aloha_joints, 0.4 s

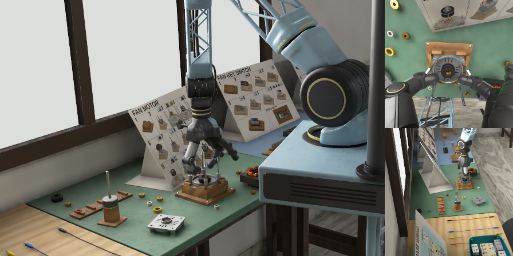R joints 13 41 -21 122 36 23 44, 528 -269 883, 0 0 -100, -28 -96 0, 40, tips 0 -33 158, 30 123 158, 0 30 160, -30 123 158. Torso joints 580. Base. Camera -184 1257 1524, 42 -86 -29, -90 -42 -6
[0.221, 0.715, -0.358, 2.126, 0.628, 0.404, 0.767, 0.27, 0.000, -0.033, 0.158, 0.030, 0.123, 0.158, 0.000, 0.030, 0.160, -0.030, 0.123, 0.158, 0.580, 0.000, 0.000, 0.000]

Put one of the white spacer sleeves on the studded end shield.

[0.199, 0.688, -0.386, 2.130, 0.610, 0.433, 0.785, 0.19, 0.000, -0.027, 0.158, 0.030, 0.124, 0.157, 0.000, 0.025, 0.160, -0.030, 0.125, 0.157, 0.580, 0.000, 0.000, 0.000]
